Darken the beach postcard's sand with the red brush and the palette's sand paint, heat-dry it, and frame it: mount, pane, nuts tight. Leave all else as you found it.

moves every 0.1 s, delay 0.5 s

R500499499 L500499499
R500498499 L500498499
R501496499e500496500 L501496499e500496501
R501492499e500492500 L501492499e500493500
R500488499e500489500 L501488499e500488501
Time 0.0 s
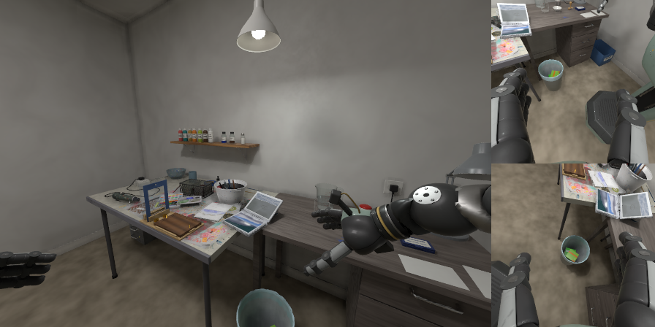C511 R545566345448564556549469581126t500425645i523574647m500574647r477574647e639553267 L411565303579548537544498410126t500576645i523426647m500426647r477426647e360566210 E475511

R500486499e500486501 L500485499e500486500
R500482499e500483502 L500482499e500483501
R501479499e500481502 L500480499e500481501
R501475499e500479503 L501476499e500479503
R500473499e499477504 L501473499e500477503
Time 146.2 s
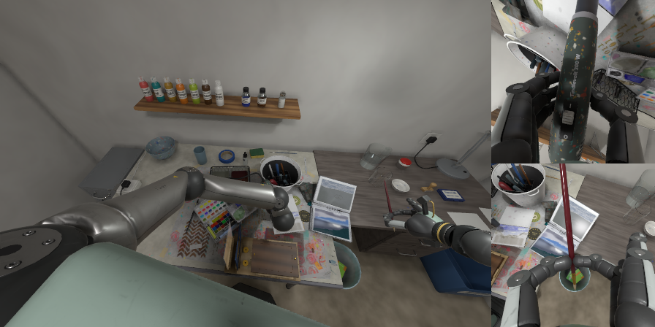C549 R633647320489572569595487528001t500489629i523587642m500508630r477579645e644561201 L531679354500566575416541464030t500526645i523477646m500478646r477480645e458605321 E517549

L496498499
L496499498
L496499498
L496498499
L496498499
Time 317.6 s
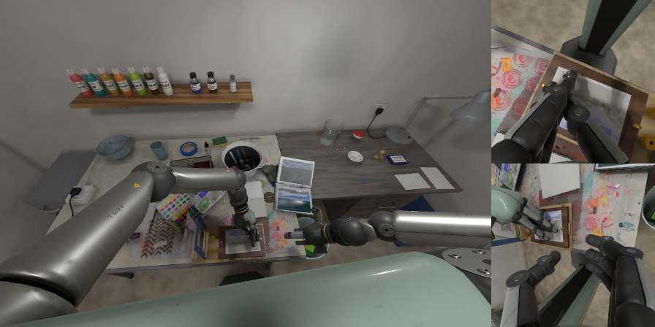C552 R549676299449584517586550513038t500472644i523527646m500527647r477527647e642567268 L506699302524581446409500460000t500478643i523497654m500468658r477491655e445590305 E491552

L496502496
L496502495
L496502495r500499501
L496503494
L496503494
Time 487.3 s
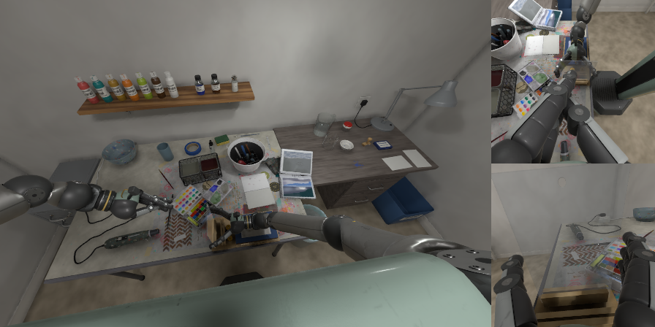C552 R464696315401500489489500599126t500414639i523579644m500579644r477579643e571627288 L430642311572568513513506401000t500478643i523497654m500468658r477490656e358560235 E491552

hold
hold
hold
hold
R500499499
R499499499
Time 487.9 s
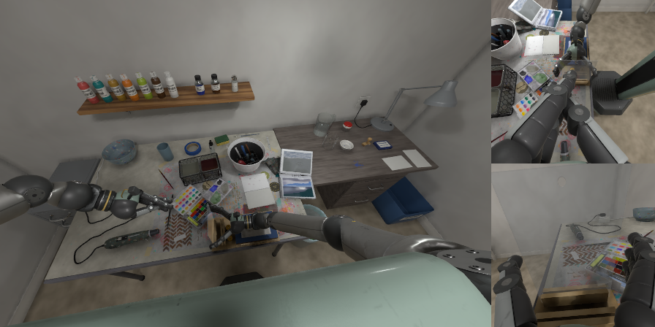C552 R464696315401500489489500599126t500415639i523583641m500583641r477583641e571627288 L430642311572568513513506401000t500478643i523497654m500468658r477490656e358560235 E491552

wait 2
Rt500501501i500498502m500499501
Rt500504503i500494503m500496503r500496503
Rt500508505i500491505m500493505r500493505
Rt500511505i500489504m500490505r500490505
Rt500512503i500489502m500488503r500488503
Rt500498499i500493501m500488502r500488502
Rt500495498i500498501m500499501r500498501
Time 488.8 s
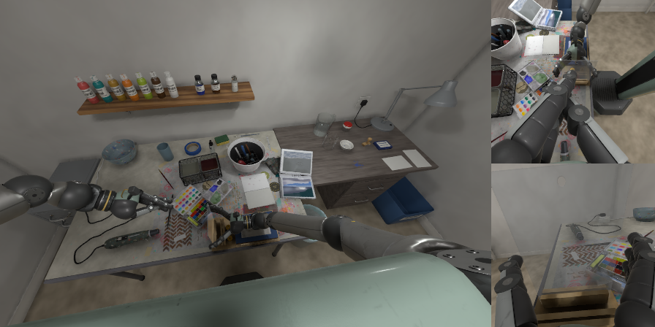C552 R464696315401500489489500599126t500415639i523582642m500583641r477583641e571627288 L430642311572568513513506401000t500478643i523497654m500468658r477490656e358560235 E491552

Rt500502502i500497502m500500502r500499502
Rt500511505i500496502m500499502r500498502
Rt500515505i500494502m500493502r500493502
Rt500513505r500493502
Rt500515506i500489502m500489501r500489502
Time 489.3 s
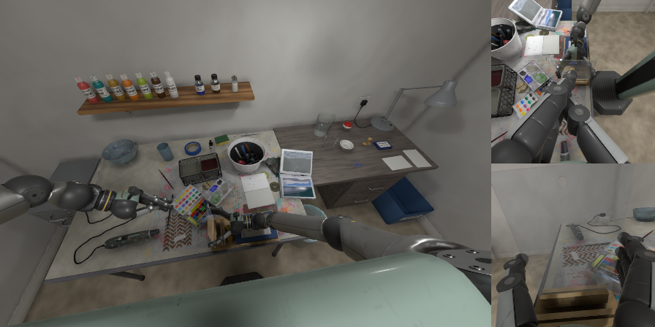C552 R464696315401500489489500599126t500419641i523570646m500570646r477570646e571627288 L430642311572568513513506401000t500478643i523497654m500468658r477490656e358560235 E491552

Rt500515506
Ri500491501m500491501
Rm500493501r500492501
hold
R501494499
R501489499
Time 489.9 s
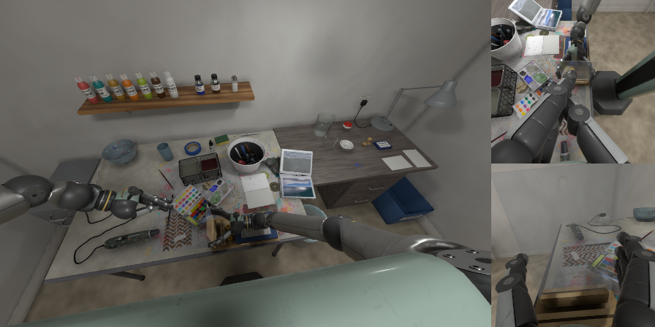C552 R464696316401500489489500599126t500421643i523569647m500569647r477569647e571627288 L430642311572568513513506401000t500478643i523497654m500468658r477490656e358560235 E491552

R502483499
R502479499
R505477500501501499500e523490506
R509477501501501496500
R517484502501501491500
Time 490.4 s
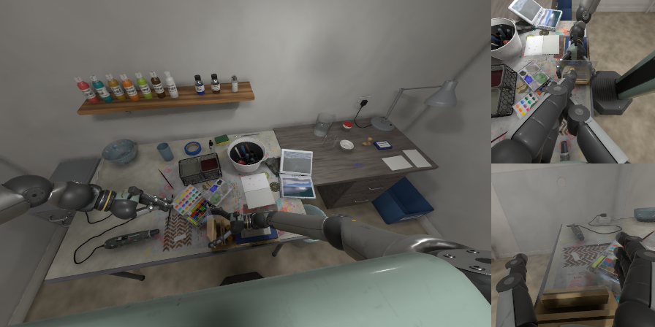C552 R464694315401501488488500599126t500420643i523569646m500569646r477569646e573627289 L430642311572568513513506401000t500478643i523497654m500468658r477490656e358560235 E491552

R524493503502500486500
R528496503502499483500
R528496504502498482500
R527498503502498483500
R526498503502499483500
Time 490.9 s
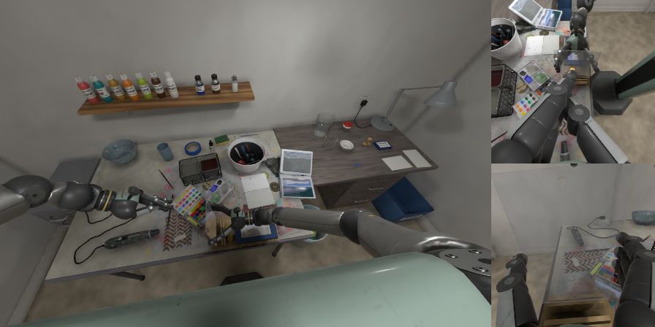C552 R467684316401505489489500599126t500421643i523569646m500569646r477569646e584623291 L430642311572568513513506401000t500478643i523497654m500468658r477490656e358560235 E491552

R525499502502499482500
R524501503502499482500
R522503503502499482500m500492502e507480514
R521504503503499482500
R519506502503499482500
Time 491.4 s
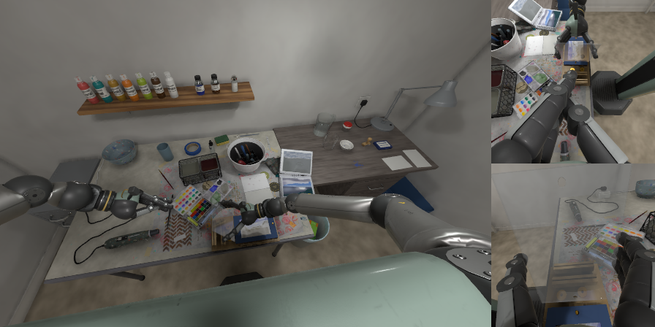C552 R482683318409540488487500599126t500421643i523569646m500569646r477569646e603608297 L430642311572568513513506401000t500478643i523497654m500468658r477490656e357560235 E491552

R519508501502500482500
R518508501502500482500
R517509502503499482500
R516510502503499482500
R516511502502500482500
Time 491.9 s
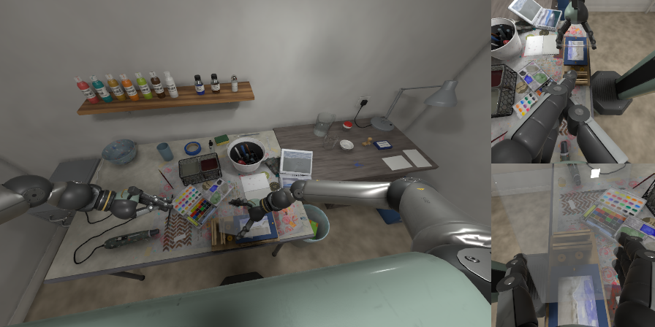C552 R493685320425566490486500599126t500421643i523569646m500569646r477569646e607599302 L430642311572568513513506401000t500478643i523497654m500468658r477490656e357560235 E491552

R516510502502500482500e480495516
R516511501502500482500e478495516
R515513502503500482500
R513516502503500483500
R510520501502500483500
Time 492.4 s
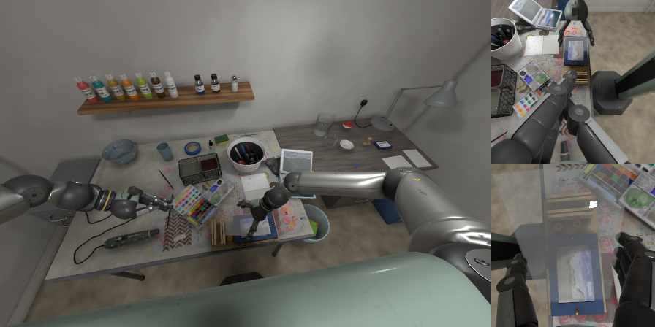C552 R504692322454589493486500599126t500421643i523569646m500569646r477569646e602595308 L430642311572568513513506401000t500478643i523497654m500468658r477490656e357560235 E491552

R507522501502500484500
R505520500502500487500
R504515500502500491500
R502508499501500495500i500493502m500491503
R502502499
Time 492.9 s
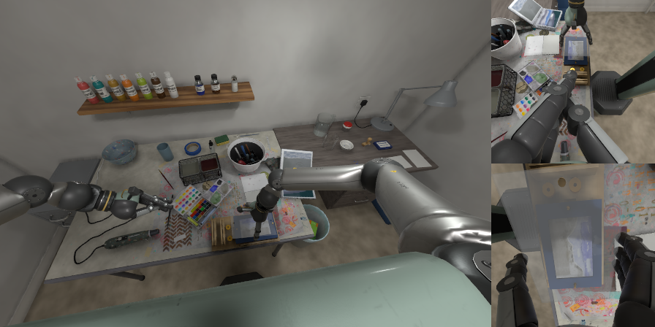C552 R512701323485599498486500599126t500421643i523569646m500569646r477569646e588596315 L430642311572568513513506401000t500478643i523497654m500468658r477490656e357560235 E491552

hold
R501499499500499500500
hold
hold
R501502499
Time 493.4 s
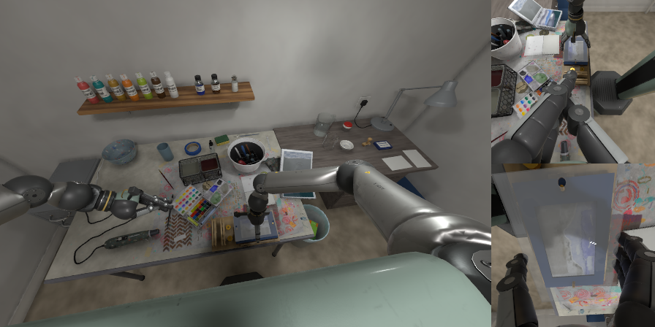C552 R513708324500600500486500599126t500421643i523569646m500569646r477569646e578599316 L430642311572568513513506401000t500478643i523497654m500468658r477490656e358560234 E491552

R502505499500501500500
R503506498
R502505498
hold
R501500500
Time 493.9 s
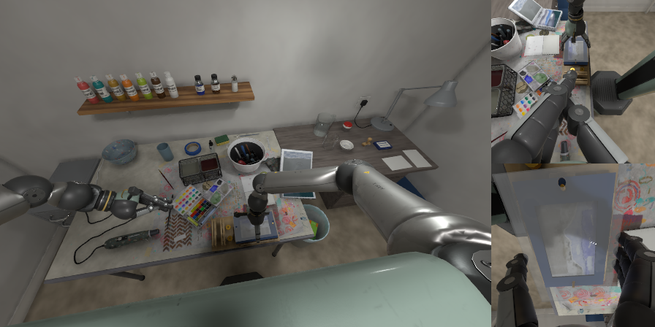C552 R513708324500600500485500599126t500421643i523569646m500569647r477569646e578599316 L430642311572568513513506401000t500478643i523497654m500468658r477490656e358560234 E491552

hold
hold
R501499499
R501500499
R501501498
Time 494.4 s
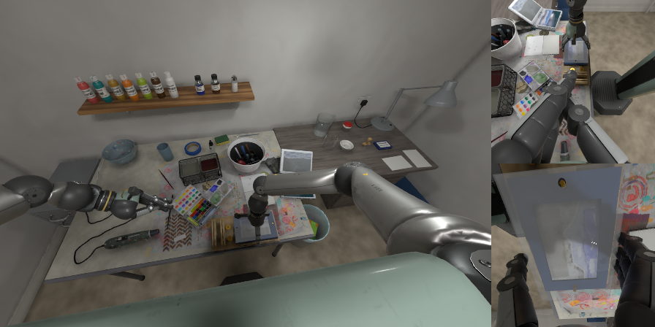C552 R514711323500600500486500599126t500421643i523569646m500569647r477569646e578601315 L430642311572568513513506401000t500478643i523497654m500468658r477490656e358560235 E491552

R501502498
R501503499
R501503499
R501502499
R501502498t500513505i500491502m500492501r500491502
R501503498
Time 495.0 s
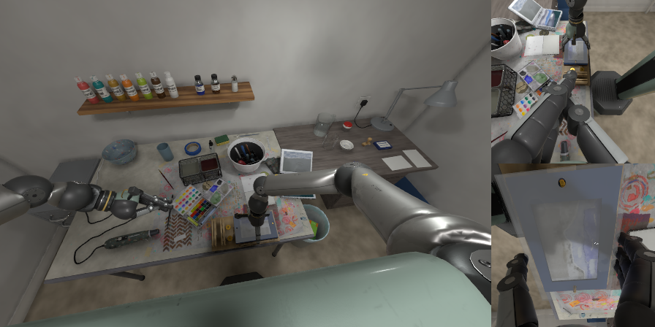C552 R514712323500600500486500599126t500421643i523569646m500569647r477569646e578601315 L430642311572568513513506401000t500478643i523497654m500468658r477490656e358560235 E491552

hold
hold
R501501497i500493501r500493501e499499501
R501499497t500509503i500496501m500497501r500497501e500498502
R501494497t500501500i500506500m500506500r500505500e503497502
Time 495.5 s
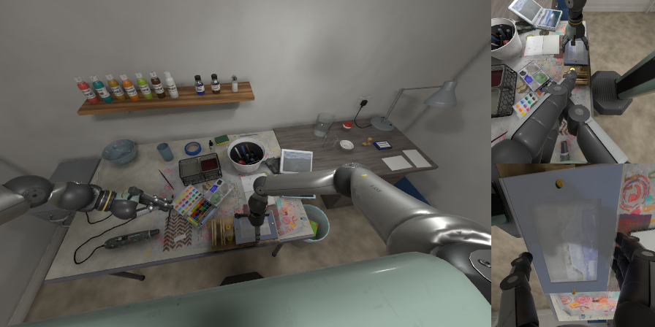C552 R514712324500600499486501599120t500427646i523564647m500565647r477565647e577601315 L430642311572568513513506401000t500478643i523497654m500468658r477490656e358560235 E491552

R501488496t500498498i500507499m500507499r500507499e504495502
R499481496t500493497i500510499m500508499r500510499
R497478497t500490495i500510497m500510497r500511497
R495481497t500489494i500511495m500511495r500511495
R495485497500499500500t500491495m500508496
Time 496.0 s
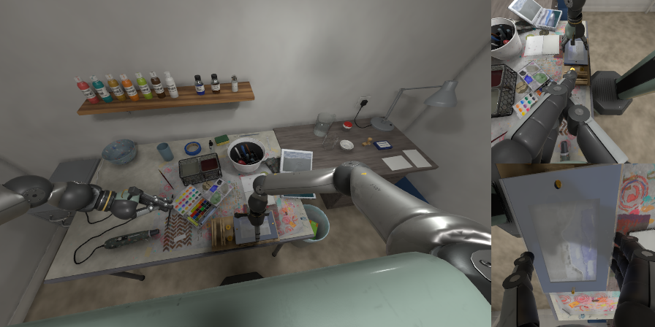C552 R514711324500600499486501599117t500430647i523564647m500564647r477565647e577600316 L430642311572568513513506401000t500478643i523497654m500468658r477490656e358560234 E491552

R497492498i500505497m500505497
hold
R501499499
hold
hold
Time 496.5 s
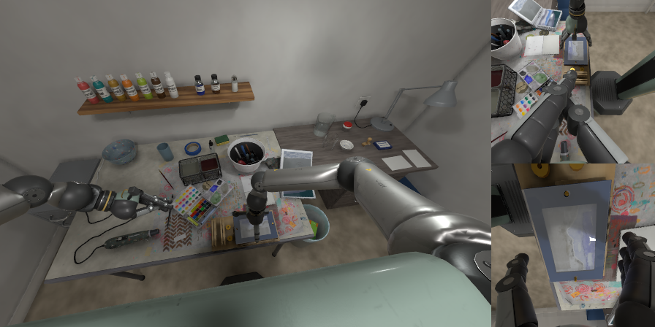C552 R512702322500600500486500599126t500420642i523580643m500580643r477581643e578597318 L430642311572568513513506401000t500478643i523497654m500468658r477490656e358560235 E491552

Rt500501501i500504499m500499501r500503499
Rt500504503i500510495m500496503r500510495
Rt500507504i500516491m500494504r500516491
Rt500507504i500512492m500493504
Rt500506503i500510492r500509493
Rr500506495
Rt500502501i500507494
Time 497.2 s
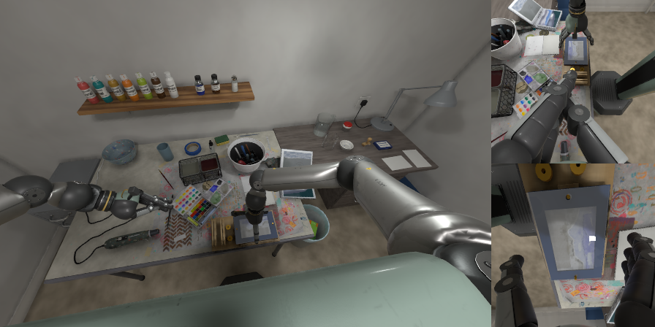C552 R511701322500600500485500599126t500416640i523585641m500582642r477584641e578597318 L430642311572568513513506401000t500478643i523497654m500468658r477490656e358560235 E491552

hold
R499500499t500502500i500504496m500498500
R490500499t500505500i500501499m500494500
R479500500t500508500m500491500
R468499500t500510500m500490500
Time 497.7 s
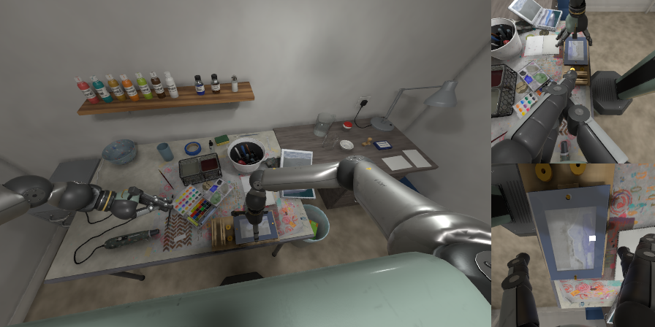C552 R511701322500600500485500599126t500424645i523598633m500575646r477602630e578597318 L430642311572568513513506401000t500478643i523497654m500468658r477490656e358560235 E491552

R461500500t500510500m500490500e460503503
R459501500t500509500m500490500e457502502
R460502500501500500500t500507500m500490500e458502499
R468508499t500506500m500489500
R478514499t500506499m500489499
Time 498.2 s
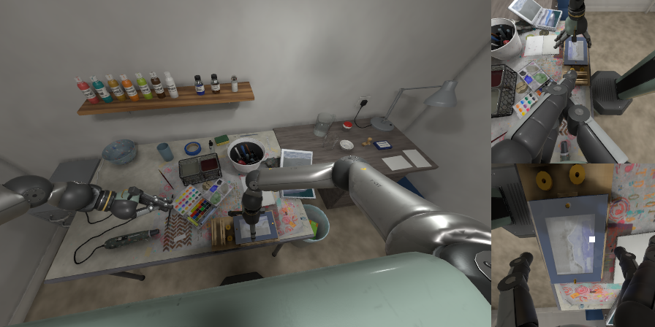C552 R506701322500600499485500599121t500429645i523603629m500568647r477603629e573598318 L430642311572568513513506401000t500478643i523497654m500468658r477490656e357560235 E491552

R486516498t500507499m500489500
R492513498t500508499m500489500
R497507499t500508500m500489500
Rt500509500m500488500
Rt500509500m500488500
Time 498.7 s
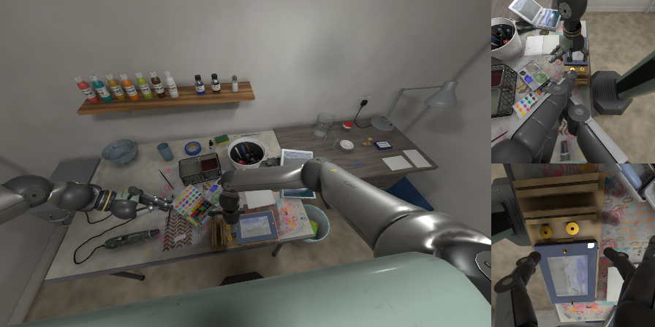C552 R486703322500600500485500599093t500442646i523603629m500552647r477603629e553600318 L430642311572568513513506401000t500478643i523497654m500468658r477490656e358560234 E491552

Rt500509500m500495500
Rt500509500m500495500
Rt500510500m500496500
Rt500511500
Rt500501500
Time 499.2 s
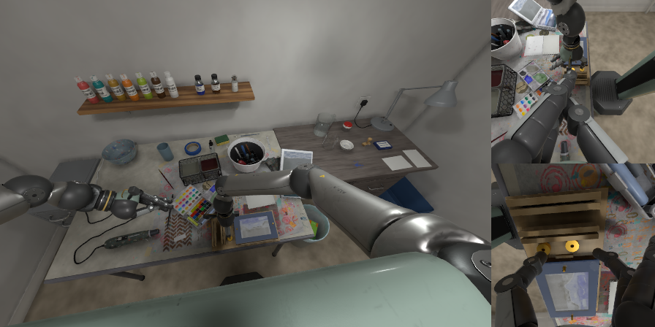C552 R481709322500600500485500599063t500453645i523603629m500534647r477603629e546602315 L430642311572568513513506401000t500478643i523497654m500468658r477490656e358560235 E491552

Rt500504499i500498502m500492498r500499501
Rt500502500i500499500m500500499r500499500
R501502499t500505500m500502500
R500507499t500505500i500501499r500501499
R499510499t500502500i500503498m500497500r500501500
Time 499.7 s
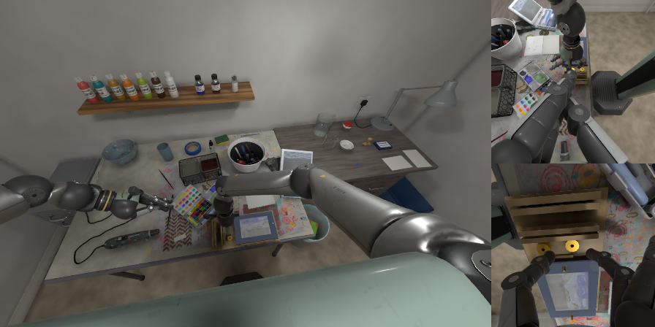C552 R481709322500600500485500599042t500466645i523603629m500526647r477603629e547602315 L430642311572568513513506401000t500478643i523497654m500468658r477490656e358560235 E491552

R499511500t500506498i500501499m500489497r500498502
R500510500t500502500i500502498m500501500r500499501
R501509499i500502498r500501499
R501506499
R501504499m500503501
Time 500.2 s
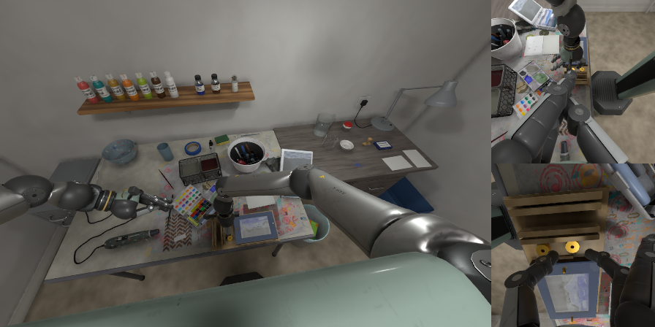C552 R481711322500600500485500599038t500470645i523599632m500526646r477603629e545603314 L430642311572568513513506401000t500478643i523497654m500468658r477490656e358560235 E491552

R501502499r500502498
hold
Rt500502500m500498500r500501499
Rt500506500m500494500
Rt500509500m500491500
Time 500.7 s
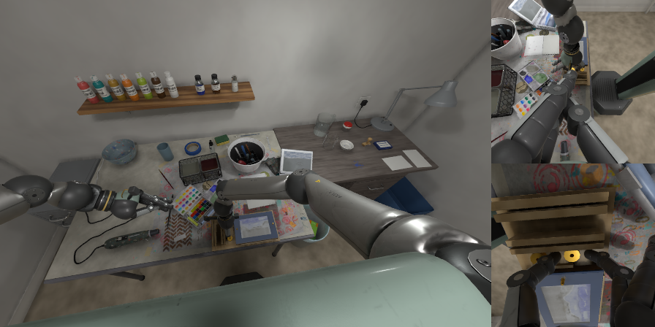C552 R480716322500600500485500599035t500472645i523602629m500525646r477601630e544605312 L430642311572568513513506401000t500478643i523497654m500468658r477490656e358560235 E491552

Rt500512500m500488500
R501501500t500503499m500498499
Rt500509497i500497503m500491497r500500499
Rt500514495i500494505m500485494r500497503
Rt500516495i500494505m500482493r500494505
Ri500494505m500484494r500494505
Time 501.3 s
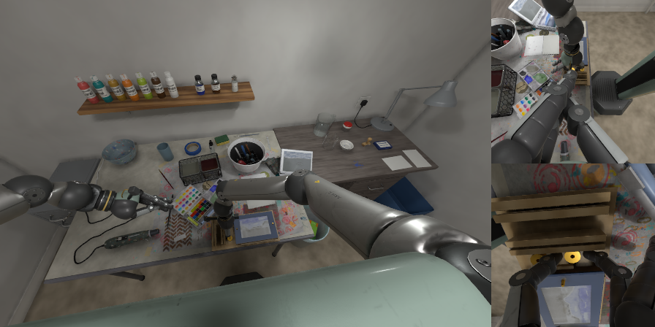C552 R480716322500600500485500599027t500475645i523603629m500520647r477601631e543605312 L430642311572568513513506401000t500478643i523497654m500468658r477490656e358560235 E491552

R502498501i500494505m500485494r500493505
R502493501i500493505
R501487500t500509497i500493505m500488495r500496503
R501481499t500505499m500494498r500495503
R506480499i500496502m500493498r500497502e508490509
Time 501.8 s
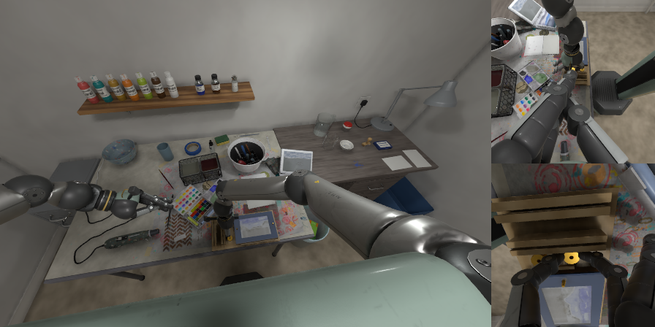C552 R480716322500600499485501599018t500479645i523597634m500515645r477595635e543605312 L430642311572568513513506401000t500478643i523497654m500468658r477490656e358560235 E491552

R516484500i500498501r500499500
R527489501i500499501r500499500
R535492501i500497501m500492497
R539494502i500498501r500496502
R540495502i500500499r500496502
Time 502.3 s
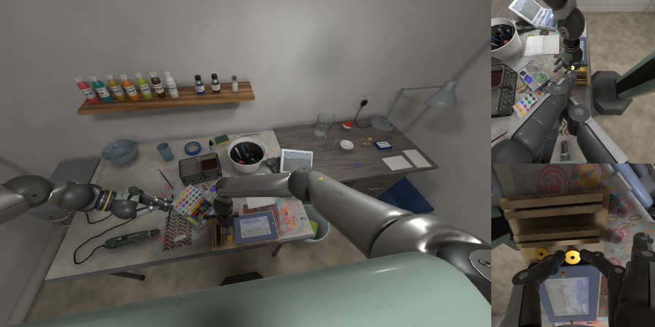C552 R481709322500600500485500599019t500480645i523588640m500517646r477587641e547603315 L430642311572568513513506401000t500478643i523497654m500468658r477490656e358560234 E491552

R538495502i500498501r500496502e533492503
R537496502r500496502e532491502
R535497502i500496502e530492499
R533499501e528494497
R532500501e526495496
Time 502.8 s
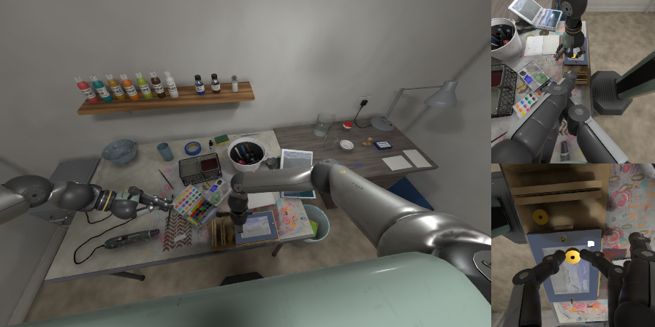C552 R497706323500600500485500599019t500480645i523585642m500517646r477585642e561601318 L430642311572568513513506401000t500478643i523497654m500468658r477490656e358560234 E491552

R530501501e524495496
R529502501
R529502501
R530501501
R529501501
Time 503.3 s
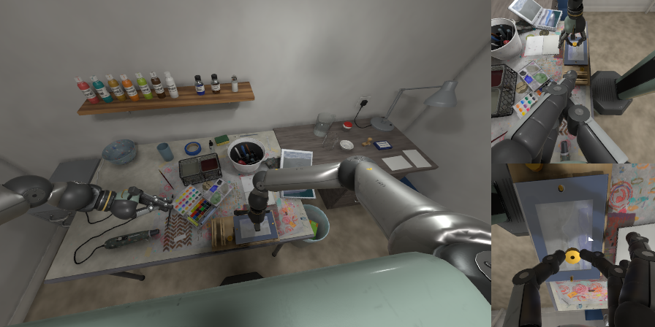C552 R517705325500600500485500599019t500480645i523581644m500517646r477580644e582596317 L430642311572568513513506401000t500478643i523497654m500468658r477490656e358560235 E491552

R527502501
R522501500
R516500500
R508500500
hold
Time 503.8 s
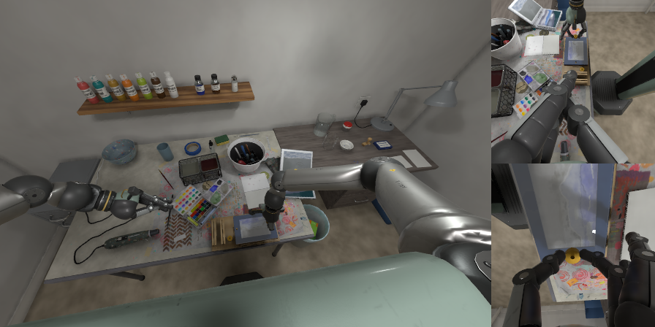C552 R531705326500600500485500599019t500480645i523581644m500517646r477580644e592594315 L430642311572568513513506401000t500478643i523497654m500468658r477490656e357560234 E491552

hold
hold
R498500499
R496501499
R494501498e492501504
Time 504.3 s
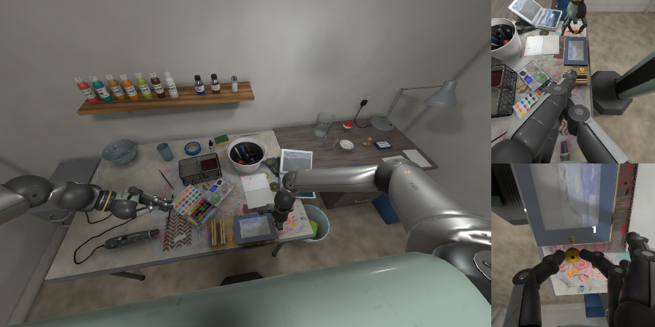C552 R539706326500600500485500599019t500480645i523581644m500517646r477580644e600592312 L430642311572568513513506401000t500478643i523497654m500468658r477490656e357560235 E491552

R494502498e492501504
R495502499
R496502498
R498502499
R500502499
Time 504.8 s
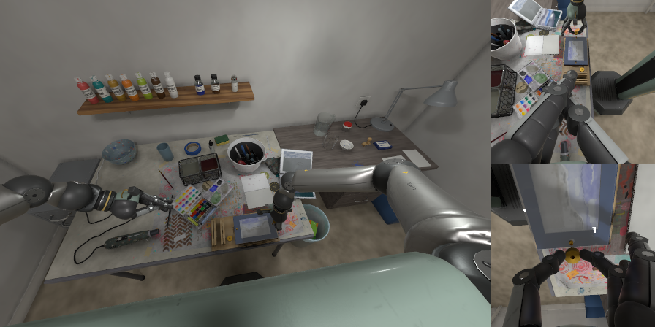C552 R538707326500600500485500599019t500480645i523581644m500517646r477580644e599593312 L430642311572568513513506401000t500478643i523497654m500468658r477490656e357560235 E491552

hold
hold
hold
R501500500
hold
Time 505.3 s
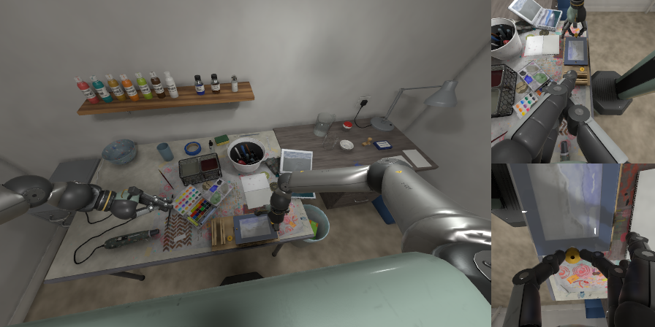C552 R535708326500600500485500599019t500480645i523581644m500517646r477580644e596594313 L430642311572568513513506401000t500478643i523497654m500468658r477490656e357560235 E491552

R501501499
R501502499
R501503499
R501503499
hold
R501501499
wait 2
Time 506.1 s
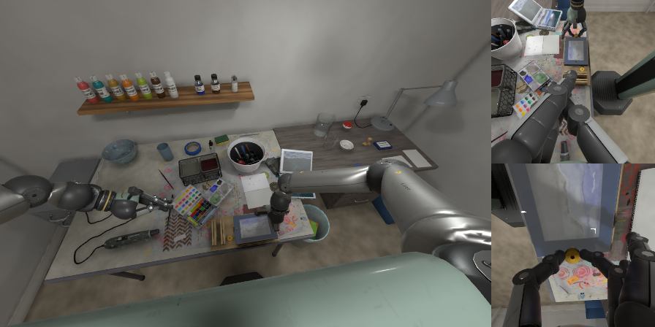C552 R535709326500600500485500599019t500480645i523581644m500517646r477580644e596594313 L430642311572568513513506401000t500478643i523497654m500468658r477490656e357560235 E491552

hold
Rt500506498i500498501m500490496r500499500
Rt500505498m500492497
Rt500502499i500499500m500497499
Rt500499500i500501499m500501500r500501500
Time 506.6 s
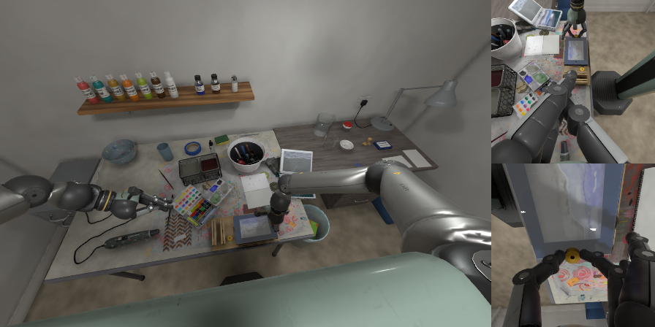C552 R535710326500600500485500599019t500479645i523581644m500517646r477580644e595595312 L430642311572568513513506401000t500478643i523497654m500468658r477490656e357560235 E491552

hold
Rt500499500m500501500
Rt500499500i500501500m500501500
Rt500497500m500503500
Rt500493500i500507497m500507500r500507496
Rt500493500i500513492m500508501r500514492
Ri500513491r500516490
Ri500512491m500504500r500512491
Ri500509493r500508493
Ri500506495r500506495
Ri500504497r500505496
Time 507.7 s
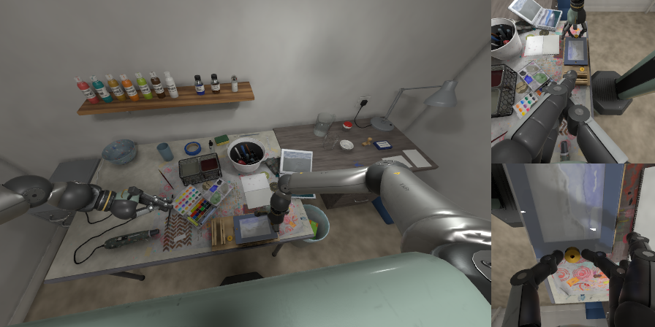C552 R535710326500600500485500599028t500475645i523583643m500521646r477582644e595595312 L430642311572568513513506401000t500478643i523497654m500468658r477490656e357560235 E491552

hold
hold
R500493500
R500486499
R499481499500496500500
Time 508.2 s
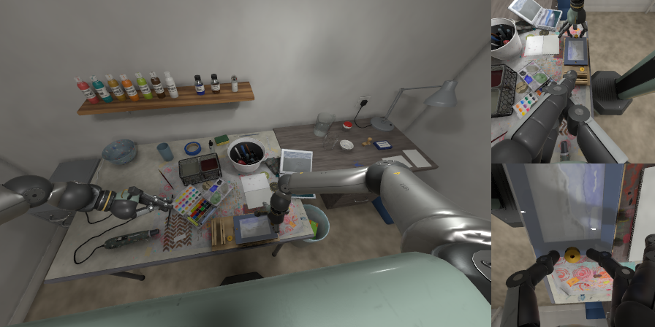C552 R535710326500600500485500599040t500470645i523600631m500528646r477601631e595595312 L430642311572568513513506401000t500478643i523497654m500468658r477490656e357560235 E491552

R495481498500491500500t500501499
R488486495500481500500e491491510
R482491492500471500500t500501500m500499500e483493513
R477495491500465500500e478496513
R476497491500462500500t500501500e475497512
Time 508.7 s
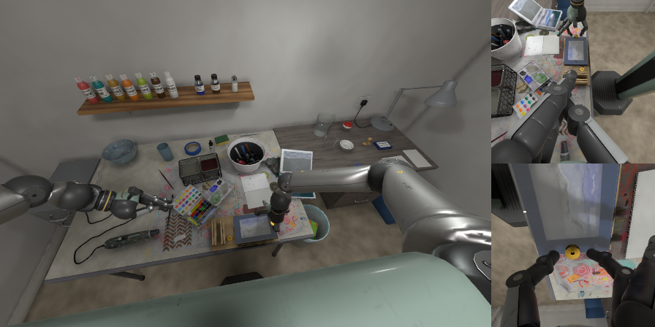C552 R535705326500600500483500599040t500470645i523602629m500528646r477602629e597593313 L430642311572568513513506401000t500478643i523497654m500468658r477490656e357560235 E491552

R476498491500461500500t500503499m500496499r500499501e472496512
R476498491500461500500t500501500m500499500r500501500
R476497491500461500500t500502500m500497500r500499500
R476497490500461500500t500500501m500501501r500500499
R476498490500461500500r500501499
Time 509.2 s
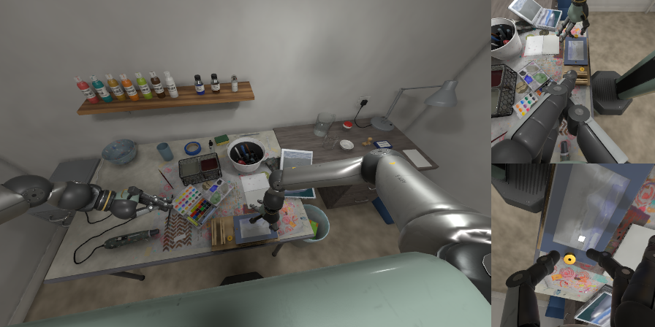C552 R525701322500600500435500576038t500471645i523602629m500527646r477602629e588589319 L430642311572568513513506401000t500478643i523497654m500468658r477490656e357560234 E491552

R476498491500462501500t500499500e469491509
R476498491500462501500e468491508
R476497491501461500500e468492506
R476497490500461500500e468493504
R476497491500461500500e468491503
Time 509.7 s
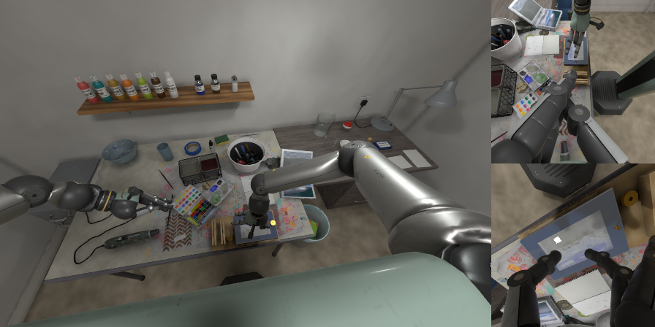C552 R513700318500600500402500519035t500473645i523602629m500525646r477599632e576588323 L430642311572568513513506401000t500478643i523497654m500468658r477490656e358560234 E491552

R476498491500461500500e467492501
R478500491500462500500e468492500
R479504492500461501500e468494498
R482509494500461501500e472497496
R486515495500461501500e480510492
